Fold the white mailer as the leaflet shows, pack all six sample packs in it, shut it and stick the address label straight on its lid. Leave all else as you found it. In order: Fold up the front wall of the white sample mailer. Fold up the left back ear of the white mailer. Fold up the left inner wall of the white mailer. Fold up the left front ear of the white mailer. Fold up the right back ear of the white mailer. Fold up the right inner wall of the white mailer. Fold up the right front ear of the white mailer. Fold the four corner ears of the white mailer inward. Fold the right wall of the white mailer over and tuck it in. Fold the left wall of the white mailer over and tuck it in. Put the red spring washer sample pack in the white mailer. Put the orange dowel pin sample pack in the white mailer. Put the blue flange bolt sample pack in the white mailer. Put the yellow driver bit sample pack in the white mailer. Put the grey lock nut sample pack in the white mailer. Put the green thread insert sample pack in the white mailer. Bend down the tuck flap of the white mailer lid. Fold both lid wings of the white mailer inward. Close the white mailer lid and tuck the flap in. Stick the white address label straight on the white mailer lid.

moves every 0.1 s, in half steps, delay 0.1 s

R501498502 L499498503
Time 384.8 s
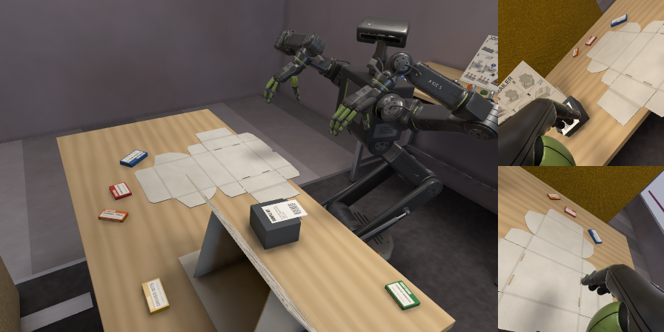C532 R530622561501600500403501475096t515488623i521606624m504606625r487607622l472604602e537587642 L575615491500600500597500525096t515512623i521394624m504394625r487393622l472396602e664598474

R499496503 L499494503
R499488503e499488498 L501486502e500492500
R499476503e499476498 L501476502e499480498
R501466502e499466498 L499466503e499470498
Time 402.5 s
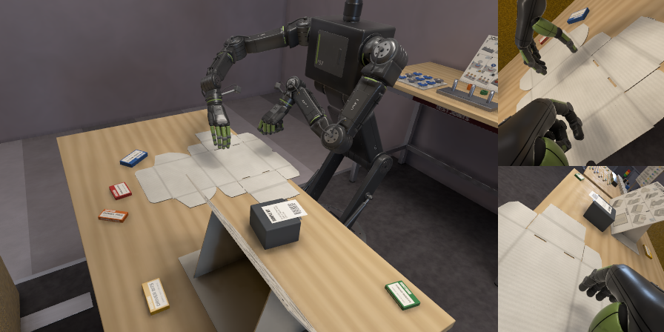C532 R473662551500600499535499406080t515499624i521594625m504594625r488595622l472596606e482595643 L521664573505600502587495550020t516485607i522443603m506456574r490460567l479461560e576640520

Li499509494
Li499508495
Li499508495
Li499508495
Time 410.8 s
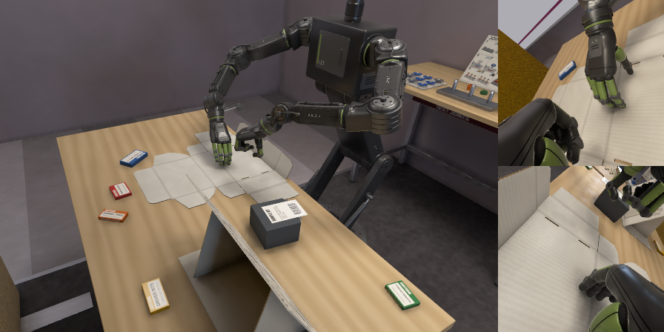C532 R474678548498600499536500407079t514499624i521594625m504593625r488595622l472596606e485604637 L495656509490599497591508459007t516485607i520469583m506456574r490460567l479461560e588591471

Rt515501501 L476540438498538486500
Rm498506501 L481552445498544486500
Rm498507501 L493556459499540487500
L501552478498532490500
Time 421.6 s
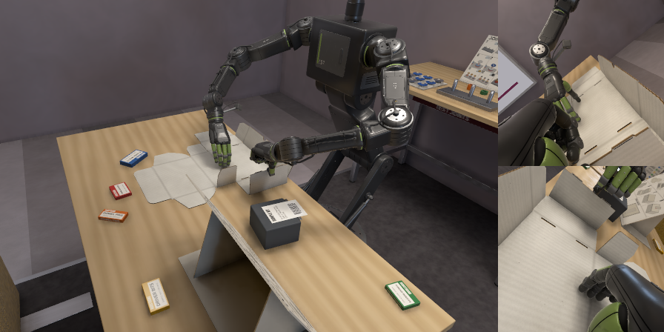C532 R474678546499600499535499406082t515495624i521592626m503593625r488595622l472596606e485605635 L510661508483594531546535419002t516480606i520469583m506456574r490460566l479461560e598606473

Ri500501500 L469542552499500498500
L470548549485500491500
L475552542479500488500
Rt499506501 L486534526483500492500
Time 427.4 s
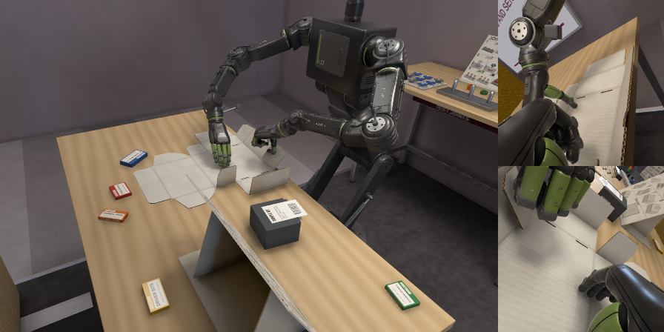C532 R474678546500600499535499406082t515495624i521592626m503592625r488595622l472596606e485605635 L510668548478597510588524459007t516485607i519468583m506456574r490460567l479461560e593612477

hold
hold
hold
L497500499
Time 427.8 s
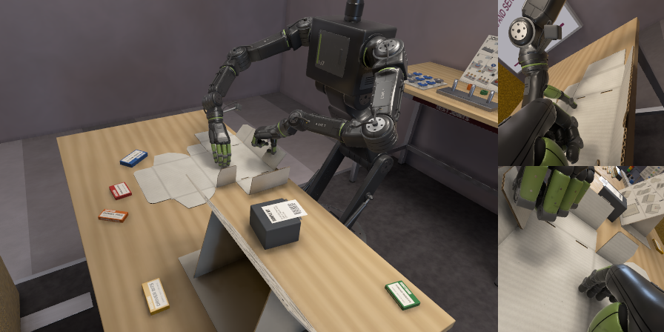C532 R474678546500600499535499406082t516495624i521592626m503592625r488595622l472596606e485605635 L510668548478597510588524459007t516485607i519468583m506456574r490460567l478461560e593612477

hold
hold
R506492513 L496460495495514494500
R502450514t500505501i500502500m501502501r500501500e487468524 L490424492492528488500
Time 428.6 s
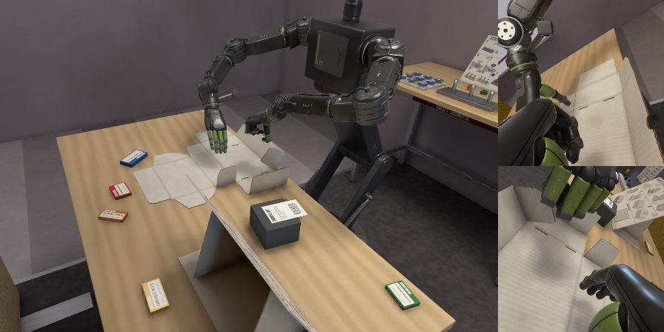C532 R467663552500600500535500406090t515494625i521600626m504599626r488600622l472599605e482596642 L503652541493600504575508434007t516485607i519468583m506456574r490460566l479461560e579585473

R419478548504504500500 L446480459492526488500
R412478549505502502500 L457486469494522492500
R423480544505502502500 L476494482498514495500
R447484533503502503500 L493496494
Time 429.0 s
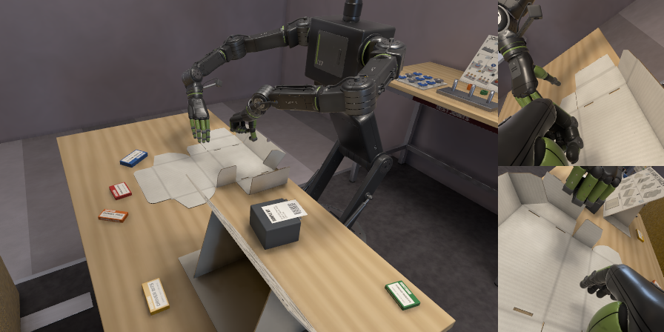C532 R449658562500600503533503406092t515494625i521600626m504600626r487601622l472600605e481593643 L494649534500600500564500423007t516485607i519468583m506456574r490460566l479461560e572584477

R473490519
R493494508
hold
R502498499
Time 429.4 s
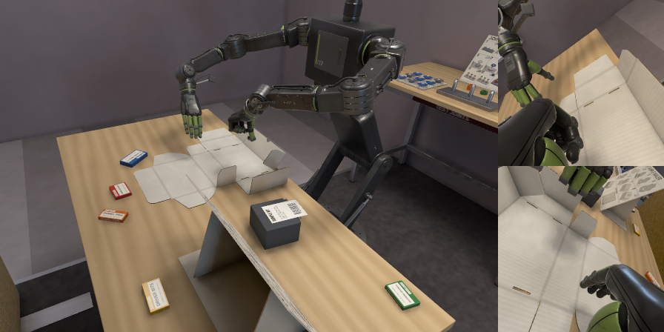C532 R445657565499600504532504405092t515494625i521600626m504600626r487601622l472600605e481593642 L494649534500600500563500423007t516485607i519468583m506456574r490460566l479461560e572584477

hold
hold
hold
R504498498 L507496501
R504498498
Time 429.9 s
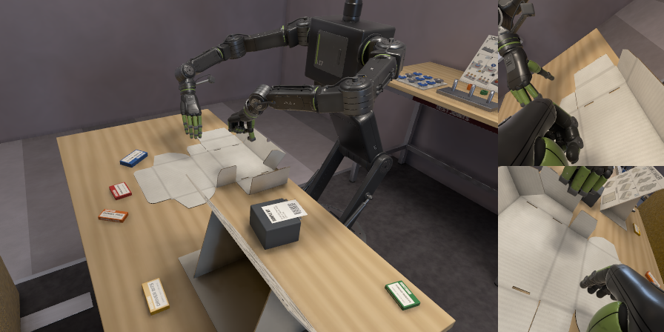C532 R445657565499600504532504405092t515494625i521600626m504600626r487601622l472600605e481593642 L494649534500600500564500423007t516485607i519468583m506456574r490460567l479461560e572584477

hold
hold
Rl501499501
Rt500499500i499501500m500495500r500499500
Rt500498499i498503499m500476494r500483499l501494503
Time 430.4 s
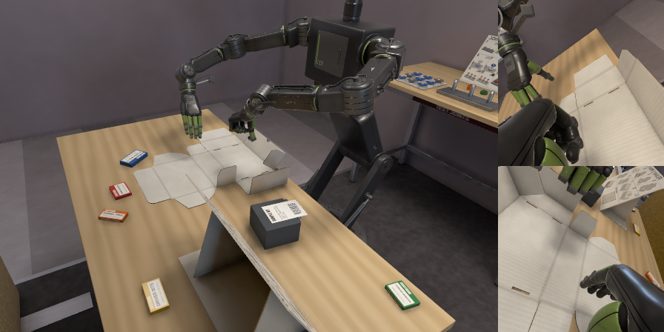C532 R445657564499600504532504405092t515493625i521601626m504599626r487601622l472599605e481593642 L494649534500600500564500423007t516485607i519468583m506456574r490460566l479461560e572584477

Rt500496499i496504499m501453476r501454486l502472504
Rt500496499i495504499m502453460r502445462l506444486
Rm502472457r502461449l506448458
Rt500498499m501490473r502486461l507473455
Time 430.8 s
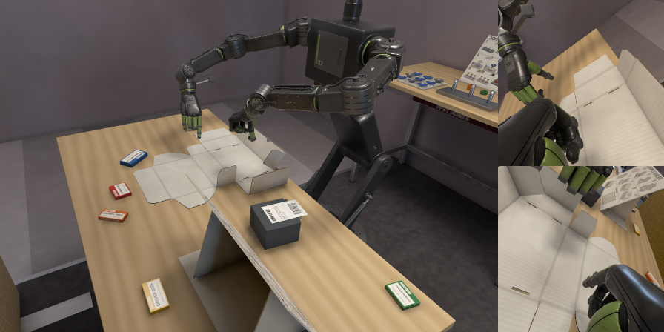C532 R445657564499600504532504405071t515489623i516605624m506546586r489542585l479542590e481593642 L494649534500600500564500423007t516485607i519468583m506456574r490460566l478461560e572584477

Rm500499490l501496471 L503498501
Rm500499497l500501492
Rr500500498l500500498
Rr500500499l500500498
Lt500501502i500499507m500500502
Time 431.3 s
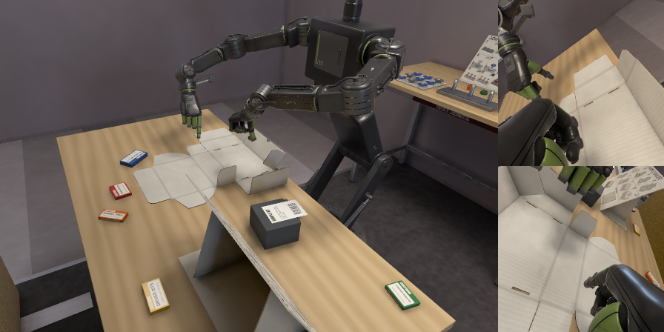C532 R445657564499600504532504405071t515488623i515604624m506543574r490540566l479538562e481593642 L494649534500600500564500423007t516485607i519468583m506456574r490460566l479461560e572584477

Lt502506510i501487529m499499516r500501505l500500502
Rl500501499 Lt501515515i502460542m498485536r499495532l502504516
Lt500523513i501441533m498453546r497465552l498486541
Lt498521506i501444511m499442532r498439546l493451544
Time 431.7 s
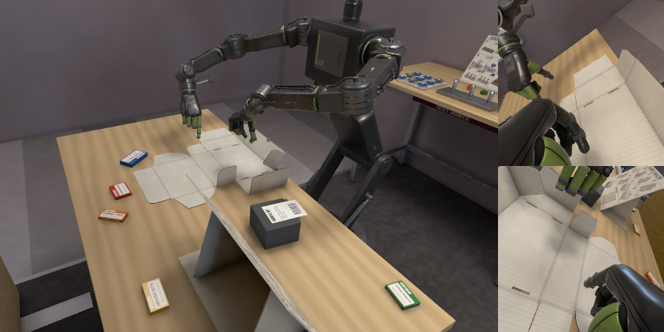C532 R445657564499600504532504405071t515488623i515604624m506543574r490540566l479539560e481593642 L494649534500600500564500423050t517500623i521430627m504440613r489454601l480463581e572584477

Lt499511501i500465498m500461513r499442521l492438524
Lt498504499i500485496m500480500r500470502l494454502
Li500493498m500491500r500486498l500481495
Lt499501500m500494500l501493497
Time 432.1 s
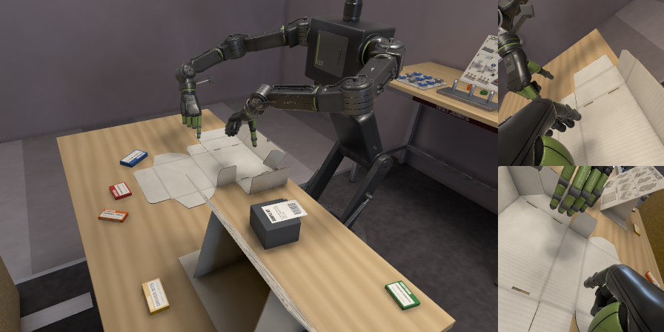C532 R445657564499600504532504405071t515488623i515604624m506543574r490540566l479539560e481593642 L494649534500600500564500423096t515511623i521395624m504396625r488397622l471401605e572584477

Ll501495497
Lr500499500
hold
R503500501t500514501i500492501 L503502501t500491501i500507501m500508499r500509500l500505503
R500510504t500517499i500488501 L500510504i500511501m500512499r500512500
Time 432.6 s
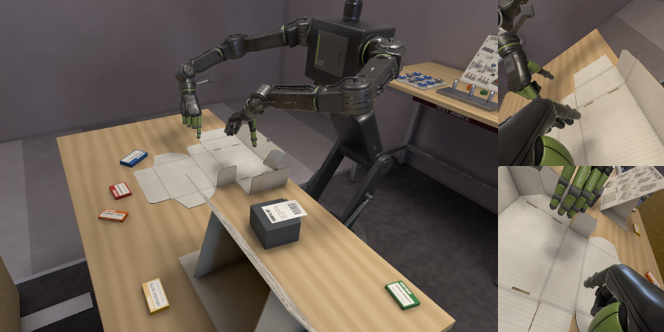C532 R445657564499600504532504405070t515489623i515604624m506543574r490540566l479539560e481593642 L494649534500600500564500423096t515512623i521395624m504394626r488393622l473398604e572584477

R498518510t500516495i500488500 L498520510t500492501m500510500l500505502
R496522511t500512488 L498524510i500501499m500501500
R496522511t501511485i500491488 L497524508t500487501i500500501m500503500
R495520509t501505491i501488482e502506490 L497522508t500498500i500500499m500501500
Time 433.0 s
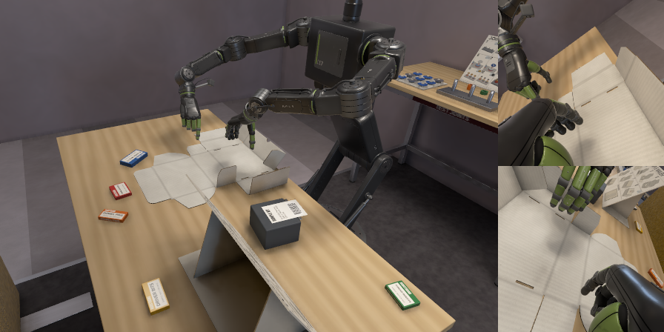C532 R444663566499600504532504405038t516512613i515587623m506543574r490540566l479539560e482596642 L493654536501600500564500423081t515500625i521404626m504404625r488405622l473408608e570587478

R496520511t500503497i501492491e499504489 L498522510t500492501i500506500m500503500
R496520511t500510496i500495503m500500498r500500498l500500498 L500524509t500505499i500501499m500499500
R498520510503502501500t500502498i500500498m500501500r499500500l500500499 L499524507i500499500m500499500
R497516508t500503500i500495496m500500499r500500499 L497522508t500505499m500499500
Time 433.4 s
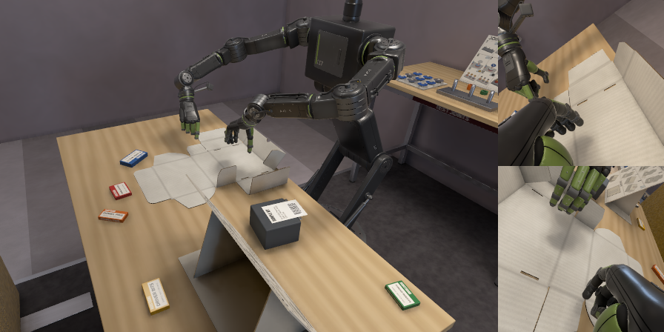C532 R443667569499600505532505405025t516520607i516577615m506544573r490540565l478539559e482597641 L492659538501600500564500423077t515499625i521407626m504406625r488405622l473408608e569590480

R499512507500500500500t500495501i500504497m500500501r500500501 L497522508e491506509
R500508504t500497499i499504499 L499520507e491506509
R500508504t500498499i500502497 L499514507
R500506504 L501510506
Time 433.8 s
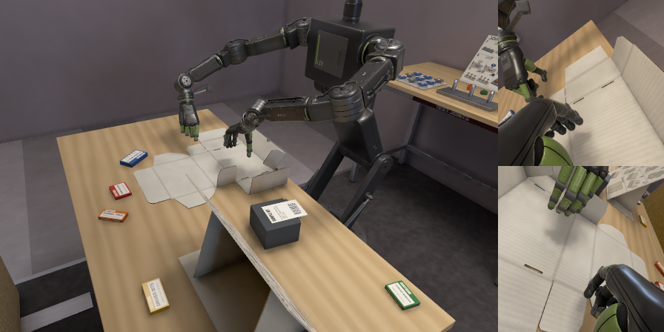C532 R442670570499600505532505405030t516516607i515579610m506543574r490540566l478539559e483598640 L491664539501600501563500423079t515500624i521406626m504406625r488405622l473408608e567592482

R502508504 L500508504
R502506504 L501508502
R502506504 L501508502
L502508504
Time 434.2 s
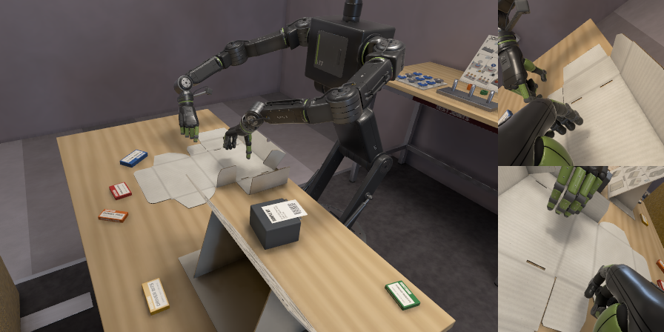C532 R442672571499600505532505405030t516516607i516578608m506543574r490540566l478539559e483600640 L491666540500600500563500423079t515500624i521406626m504406625r488405622l473408608e566593483

L502508504
hold
hold
hold
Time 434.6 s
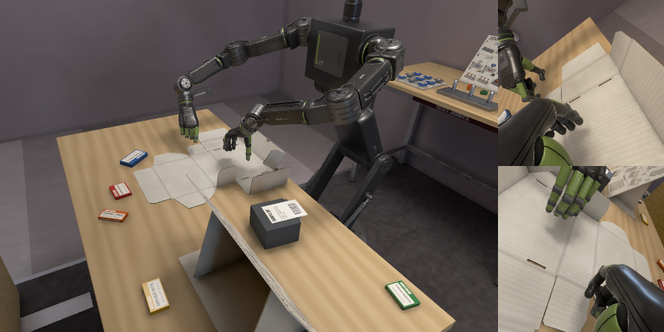C532 R442672571499600505532505405030t516516607i516578608m506543574r490540566l478539559e483600640 L491668540500600500563500423079t515500624i521406626m504406625r488405622l473408608e566594483

hold
Ri502498501
Ri504494504
Ri504492502
Ri504488496
Ri503488495
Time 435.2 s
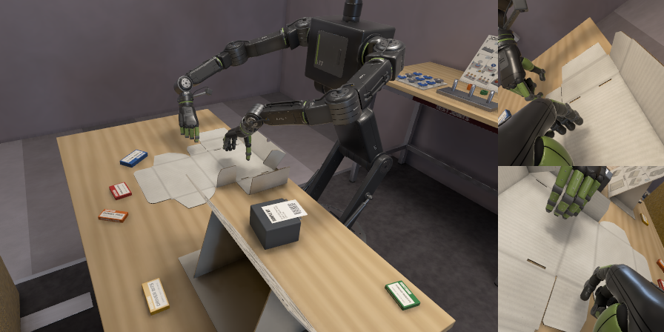C532 R442672571499600505532505405026t516516607i520571610m506543574r490540566l478539559e483600640 L491667540500600500563500423079t515500624i521406626m504406625r488405622l473408608e566594483

Ri502488494
Ri500489493
Ri499490493
Ri499491493
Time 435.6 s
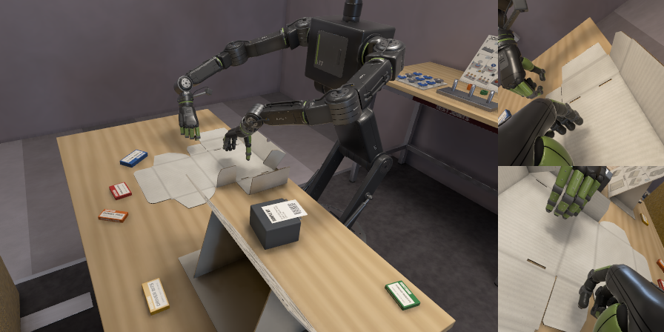C532 R442672571499600505532505405018t516516607i522554600m506543574r490540566l478539559e483600640 L491667540500600500563500423079t515500624i521406626m504406625r488405622l473408608e566594483

Ri499492495
Ri499492495
Ri499493495
R503500501i499493495 L503500501
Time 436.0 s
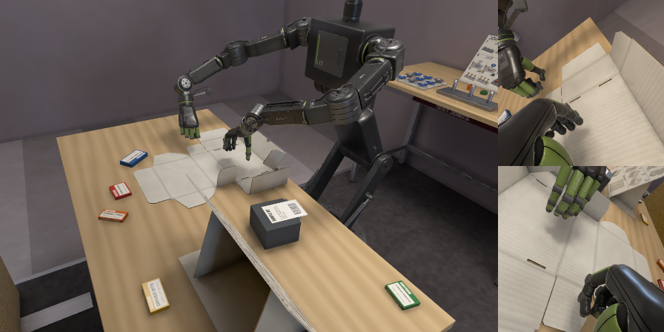C532 R442672571499600505532505405012t516516607i521544594m506543574r490540566l478539559e483600640 L491667540500600500564500423079t515500624i521406626m504406625r488405622l473408608e566594483

R505516502i499493495 L505508496
R510530502i499493495 L507518492
R509522500i499493494 L509522491
Ri500494494 L507522492
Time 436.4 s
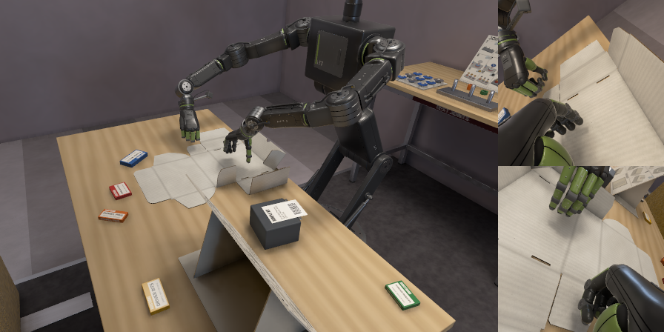C532 R442677571499600505532505405008t516516607i519535587m506543574r490540566l478539559e484602639 L492671539501600501563500423079t515500624i521406626m504406625r488405622l473408608e567596484

L504526494498502501500
R503500501 L504532498
R503512501 L505532502
R503526501 L503528501
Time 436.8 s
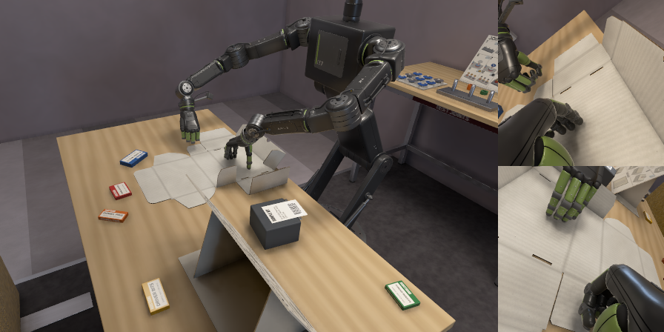C532 R442678571499600505532505405006t516516607i520531583m506543574r490540566l478539559e484603638 L492677539500600500563500422079t515500624i521406626m504406625r488405622l473408608e567600485

R502530499 L504528498500500500500
R504528498 L507536497
R506518489 L508538494m499496501
R509508481 Lt500497501m499495502
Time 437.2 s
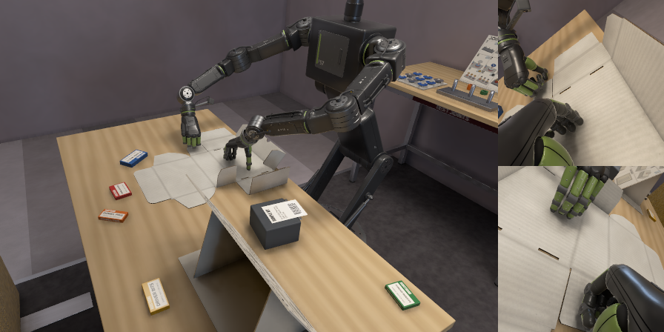C532 R443683571499600504532505405006t516516607i520531583m506543574r490540566l478539559e486606634 L491677539499600500563501422081t515503624i521407626m505409624r488405622l473408608e566601486

R514506472 Lt500496501m499494501
R516506473 Li500499499
R515506475 Lt499494501i500498499m498492501
R512508479t501503499 Lm498491502
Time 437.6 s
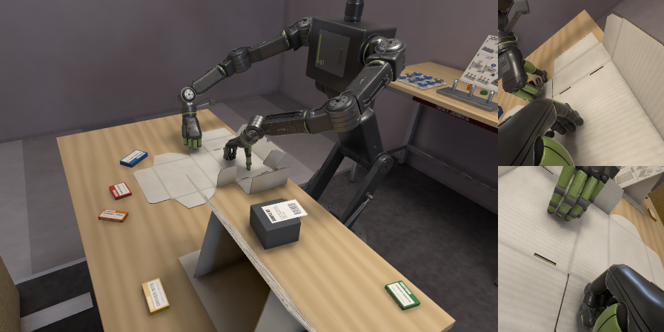C532 R444683568498600505531506405010t515512608i520531583m506543574r490540566l478539559e486606633 L491677540499600500563501422081t515504624i521407625m505410624r488405622l473408608e566601486

Lt499492501m498490502
Li500497500m498489502
R510506484 Lt499491501i500500501m498488502
R507500490 L513536494m498487502
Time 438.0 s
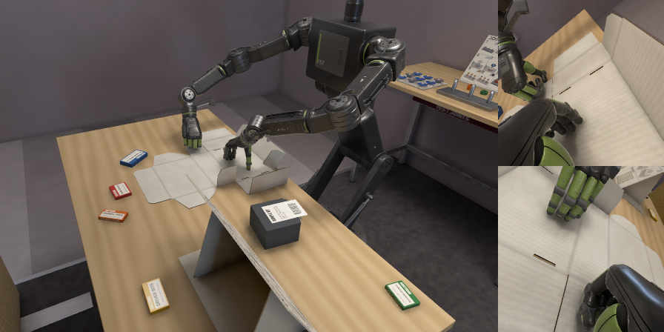C532 R444683568498600506531506405011t515511608i520531583m506543574r490540566l478539559e486606633 L491677540499600500563501422082t515504624i521404625m504410624r488405622l473408608e566601486

R505490496 L515534495t499490501m498487502
R504476494 L514534498t499491502i500501500m498487502
R508464490e490476516 Lt500491502m498487502
R512458483 Ll499497499
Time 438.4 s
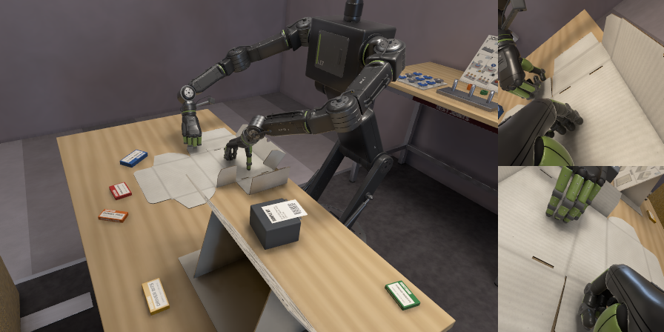C532 R445679568498600505532505405010t515513608i520531583m506543574r490540566l478539559e485603635 L492677539499600500563501422079t514501625i521406626m504407625r488405622l473407608e567601485

R514456478 Lt500492501m498487501
R516460473497500497500 Lt500497501m499492501
R519462469491500495500 Lt501495500i500502500m500498500
R523464468483500492500 Lt501491501i500505501m500501500
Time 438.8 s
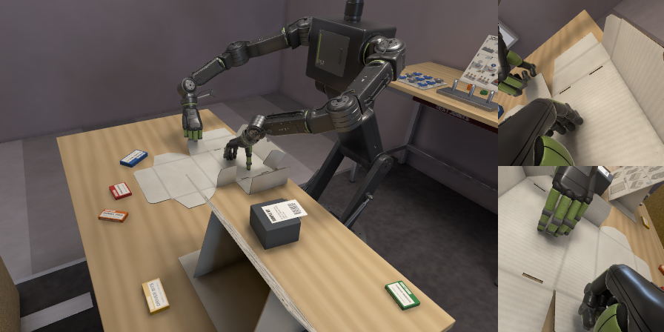C532 R446672565499600503532504405009t515513608i520531583m506543574r490540566l478539559e483600637 L492677539499600500563501422079t514501625i521406626m504408626r488405622l472405607e567601485

R524468465476500491500 Lt501487501i500506501m500501500
R524476465472500491500 L514534496t501487501
R524484465468500488500 Lt501490501i500503500m500499501
R524494465468498488500 Lt501491501i500502500
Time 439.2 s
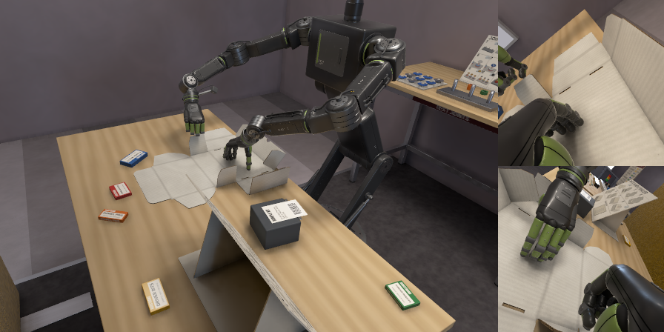C532 R450663557505598483531482407006t516516607i520531583m506543574r490540566l478539559e484602641 L491677539499600500563501422079t514502624i521407626m504409625r488405622l472405607e567601486

R521502464470498487500 Lt501493501
R517512459473500488500 Lt501494501i500501500m500498501
R512512453476500491500 Lt501495501
R519524445488500497500 Lt501496501
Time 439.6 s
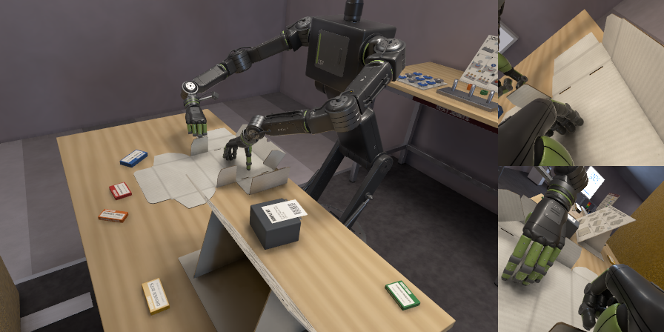C532 R454665548513592464529462412006t516516607i520531583m506543574r490540566l478539559e487610637 L491677539499600500563501422080t514503624i521407626m504409625r488405622l472405607e567601486

R522536442503500503500e507508444 Li500499500
R522552446519500507500e506498436 Lt501497500
R517558455524502509500e508498435 Lm500497501
R512538473516500506500
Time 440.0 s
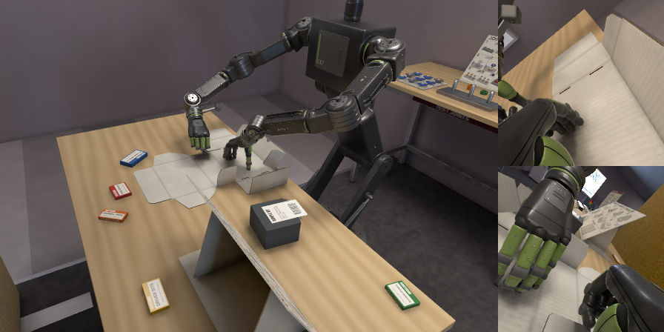C532 R458675537510596473531471409006t516516607i520531583m506543574r490540566l478539559e489611623 L491677539499600500563501422080t515503624i521407626m504409624r488405622l472405607e567601486

R503512492506500504500
hold
hold
hold
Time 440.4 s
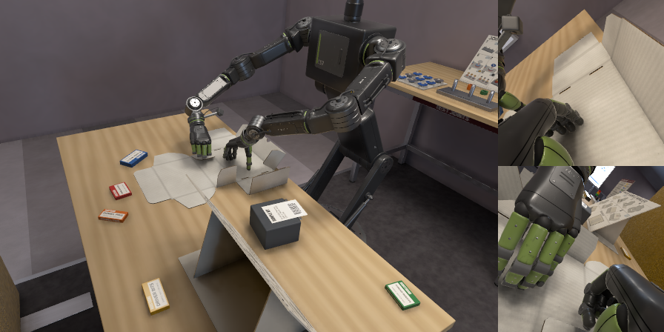C532 R459677536508597475531474409006t516516607i520531583m506543574r490540566l478539559e490611622 L491677539499600500563501422080t515503624i521407626m504408624r488405622l472405607e567601486

hold
R499500498
R499502498
hold
hold
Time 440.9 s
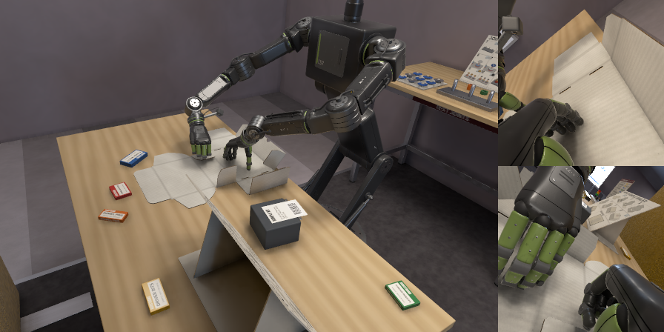C532 R459677536508597475531474409006t516516607i520531583m506543574r490540566l478539559e490611621 L491677539499600500563501422080t515503624i521407626m504408624r488405622l472405607e567601486

hold
R501456506504498500500
R501414517508494503500
R498412543511492504500
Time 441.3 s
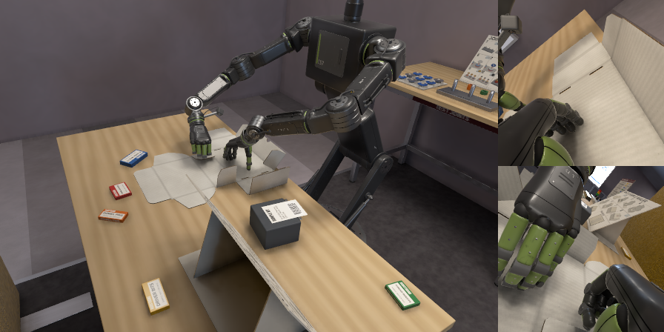C532 R458671537508597477532476408006t516516607i520531583m506543574r490540566l478539559e487606627 L491677539499600500563501422080t515503624i521407626m504408624r488405622l472405607e567601486

R498438569511492506500
R495466590511492504500e483464578
R491486601511492504500
R490496603511492504500
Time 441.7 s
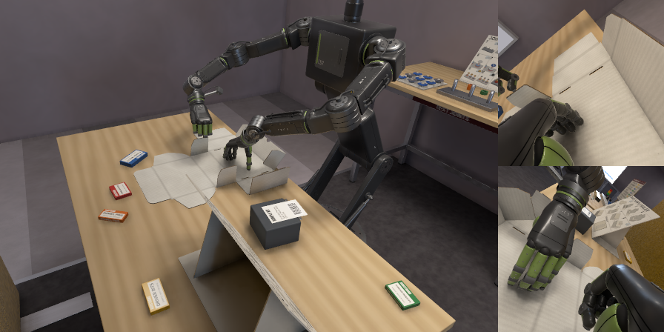C532 R457660553505599486538485409006t516516607i520531583m506543574r490540566l478539559e483598643 L491677539499600500563501422080t515503624i521407626m504408624r488405622l472405607e567601486

R490496603510492502500
R490496603510492502500
R492498603511492504500e508480565
R491504601511492506500e510480559
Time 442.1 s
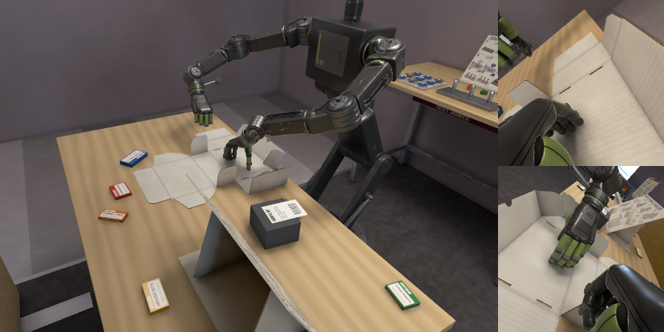C532 R455659576502600493544492410006t516516607i520531583m506543574r490540566l478539559e485595659 L491677539499600500563501422080t515503624i521407626m504409624r488405622l472405607e567601486

R490514599511494504500e513486553
R491538590512494503500
R492558574511492504500
R494558555510494502500
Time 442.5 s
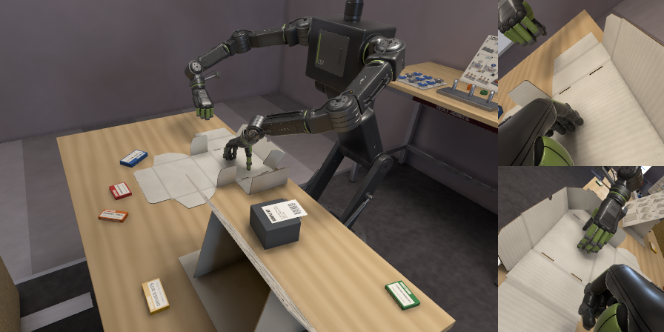C532 R453665597499600501548501413006t516516607i520531583m506543574r490540566l478539559e488595668 L491677539499600500563501422080t514503624i521407626m504409624r488405622l472405607e567601486

R497542537508496503500
R499520516
hold
R499498498500500500500
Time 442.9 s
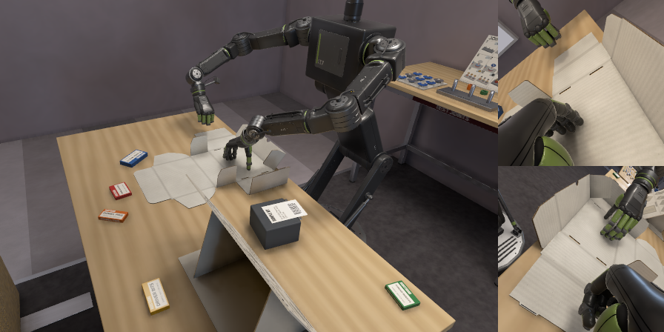C532 R452673604497600505551505414006t516516607i520531583m506543574r490540566l478539559e489596668 L491677539499600500563501422080t514503624i521407626m504409624r488405622l472405607e567601486

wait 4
R501498497
R500498496
hold
R501498497
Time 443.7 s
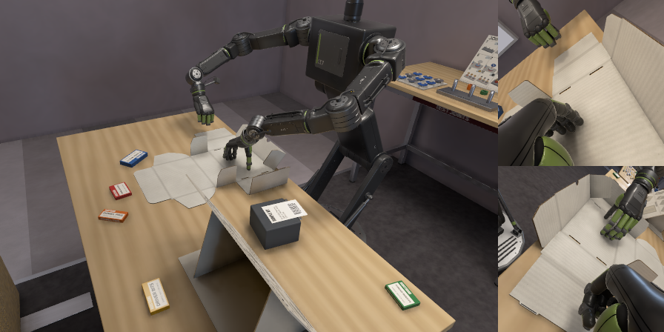C532 R452673604498600505551505414006t516516607i520531583m506543574r490540566l478539559e488596668 L491677539499600500563501422080t514503624i521407626m504409624r488405622l472405607e567601486

hold
hold
R504516498
R507534497
R505542498
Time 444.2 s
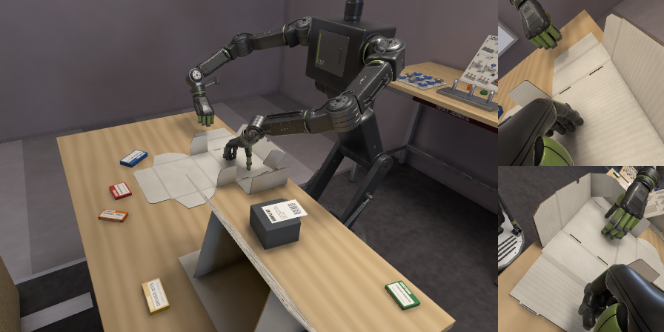C532 R453676604498600505551505414006t516516607i520531583m506543574r490540566l478539559e489598667 L491677539499600500563501422080t514503624i521407626m504409624r488405622l472405607e567601486

R503538497
R501532497500502500500
R501526497
R507516490
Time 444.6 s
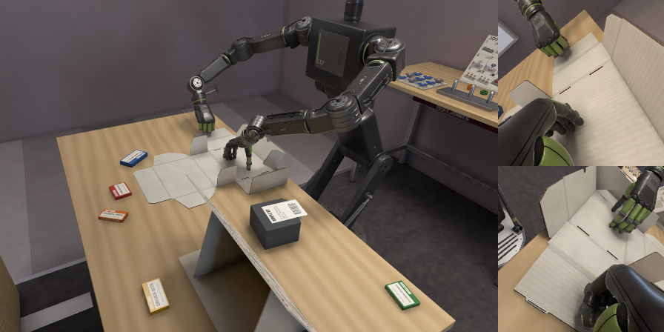C532 R453683604498600504550505414006t516516607i520531583m506543574r490540566l478539559e489602665 L491677539499600500563501422080t514503624i521407626m504409624r488405622l472405607e567601486

R513508481
R518508472e496500491
R519508469
R519508474
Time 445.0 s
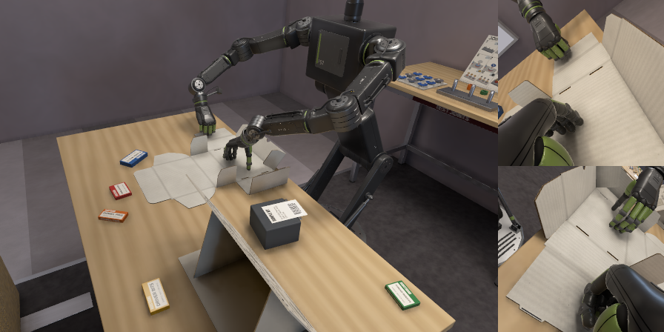C532 R455683601496600505549506413010t516512608i520531583m506543574r490540566l478539559e488601664 L491677539499600500563501422080t514503624i521407626m504409624r488405622l472405607e567601486

hold
R515510480
hold
R514508483
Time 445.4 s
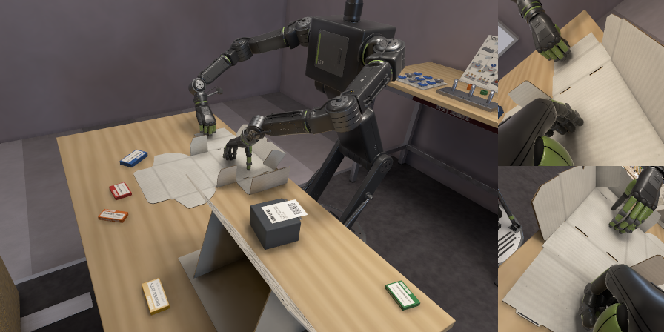C532 R455683600496600506549507413012t517511608i520531583m506543574r490540566l478539559e488601664 L491677540499600500563501422080t514503624i521408626m504409625r488405622l472405607e567601485

R512498488 L512534497
R508488494 L511536495
R507474492 L511536495
R509462487
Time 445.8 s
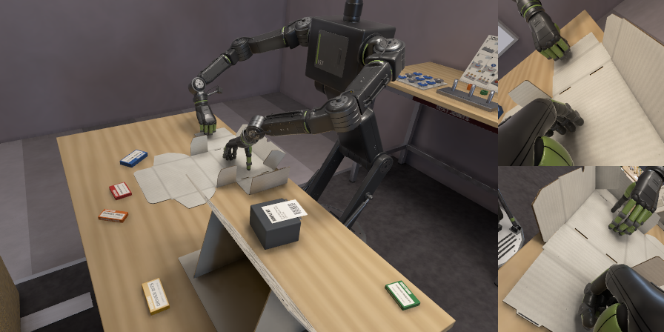C532 R455681600497600505550506414011t516511609i520531583m506543574r490540566l478539559e488600665 L491677539499600500563501422080t515504624i522408626m504409624r488405622l472405607e567601486

R513458481
R517458475
R520460471497498497500
R521462469490498493500
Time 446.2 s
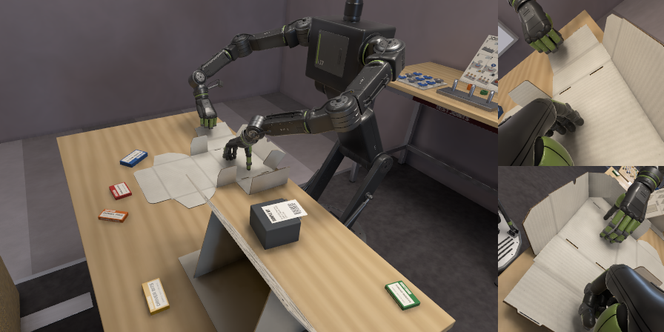C532 R456672598497600504550505414011t516511609i520531583m506543574r490540566l478539559e488597667 L491677539499600500563501422080t515504624i522408626m504409624r488405622l472405607e567601486

R523464463484498490500
R525468462478498486500e501500502
R526474462475498483500
R525482462471498480500
